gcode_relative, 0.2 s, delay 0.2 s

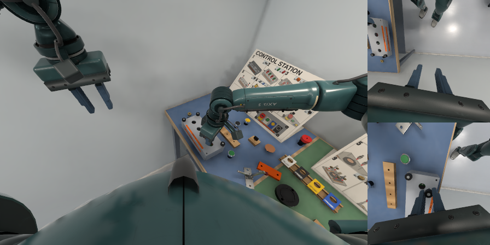R 398 -106 972, 0 0 -100, -78 63 0, 18. L 362 216 1194, -1 0 -100, -34 94 0, 33. Base. Head 0 50. Camera 106 0 1432, 64 0 -77, 0 -100 0

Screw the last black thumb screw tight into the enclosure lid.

T1 G91 G1 X-5.2 Y2.5 Z-10.1 A-0.1 B0.3 C1.1 S0.0
